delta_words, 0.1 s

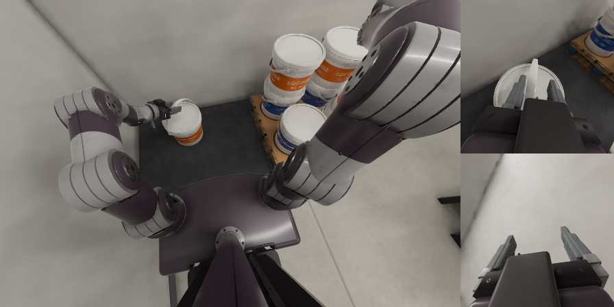R 397 51 514, 39 -61 69, 36 79 49, 94. L -280 613 526, 43 57 70, 85 0 -53, 46. Base. Camera 901, 0 92 40, 100 0 0

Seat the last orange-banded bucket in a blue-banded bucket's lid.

R right 0 L right 13 down 9 away 26 tipaway 0 B500500500
